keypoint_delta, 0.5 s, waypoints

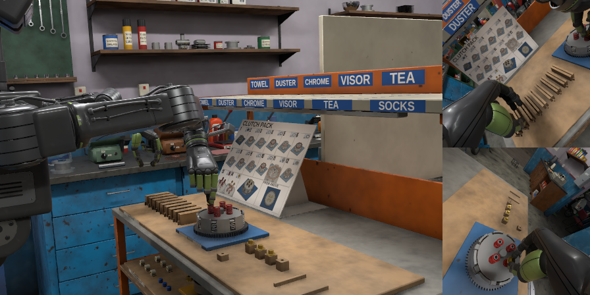R -43 290 1149, 0 100 0, 26 0 -97, 1, tips 16 35 124, 16 57 125, 7 45 62, -10 43 56, -22 42 51. L -242 227 1398, -1 100 -2, -97 -2 -26, 21, tips 15 -29 125, 24 -65 126, 6 -64 125, -10 -41 66, -21 -39 59. Base. Camera 398, -1 14 99, 100 5 0

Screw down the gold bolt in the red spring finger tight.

R502500499481500488520500513t499497500i499504500m500499501r500500500l500500500 L500500499500499500500499500t500500500i500501500m500500500r500500500l500500500 B500500500
